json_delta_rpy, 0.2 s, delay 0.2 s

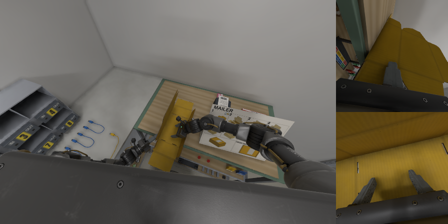R 466 0 27, 14 56 -82, 97 -25 0, 80. L 392 120 75, 73 -68 -3, 4 -1 100, 0. Base. Head 7 56. Camera 118 9 787, 56 7 -83, 12 -99 0

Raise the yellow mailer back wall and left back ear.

{"left": {"position": {"x": 0.0, "y": -2.2, "z": 0.4}, "rotation": {"roll": 0.2, "pitch": 1.0, "yaw": -0.3}}}
